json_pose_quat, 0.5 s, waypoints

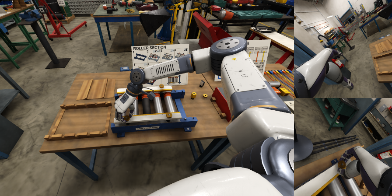R 491 -113 132, 0 -1 -100, -19 98 -1, 23, tips 15 29 124, 24 67 125, 6 66 125, -10 41 56, -22 41 51. L 440 395 485, 42 0 -91, -91 0 -42, 96, tips 15 12 123, 21 -106 124, 4 -106 125, -13 -107 122, -28 -104 102. Base. Camera 120 -37 657, 62 -31 -72, -45 -89 0
{"right": {"position": [0.491, -0.113, 0.132], "rotation": [0.002, 0.095, -0.995, 0.004], "gripper": 0.023, "thumb": [0.015, 0.029, 0.124], "index": [0.024, 0.067, 0.125], "middle": [0.006, 0.066, 0.125], "ring": [-0.010, 0.041, 0.056], "little": [-0.022, 0.041, 0.051]}, "left": {"position": [0.440, 0.395, 0.485], "rotation": [0.153, -0.690, 0.691, -0.154], "gripper": 0.096, "thumb": [0.015, 0.012, 0.123], "index": [0.021, -0.106, 0.124], "middle": [0.004, -0.106, 0.125], "ring": [-0.013, -0.107, 0.122], "little": [-0.028, -0.104, 0.102]}, "base": [0.000, 0.000, 0.000]}

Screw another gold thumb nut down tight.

{"right": {"position": [0.492, -0.113, 0.132], "rotation": [-0.001, -0.135, -0.991, 0.000], "gripper": 0.008, "thumb": [0.016, 0.044, 0.120], "index": [0.023, 0.059, 0.123], "middle": [0.005, 0.059, 0.122], "ring": [-0.010, 0.044, 0.055], "little": [-0.021, 0.041, 0.051]}, "left": {"position": [0.441, 0.395, 0.484], "rotation": [0.153, -0.690, 0.691, -0.153]}}
